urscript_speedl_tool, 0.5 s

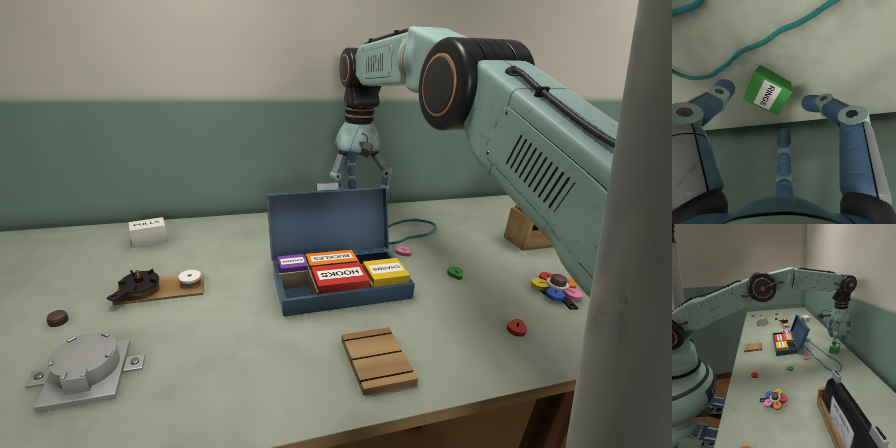R 55 316 821, 1 100 0, -93 0 38, 71, tips 0 -67 146, 27 16 147, -27 16 147. Base. Camera 386, 2 44 90, 100 -4 0

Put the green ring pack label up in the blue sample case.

speedl(in_tool([0.000, 0.000, 0.000, 0.00, 0.00, 0.00]), a=5)
rq_move(146)
set_thumb([0.000, 0.000, 0.000])
set_index([-0.012, -0.007, -0.002])
set_middle([0.011, -0.007, -0.002])
set_base([0.000, 0.000, 0.000])
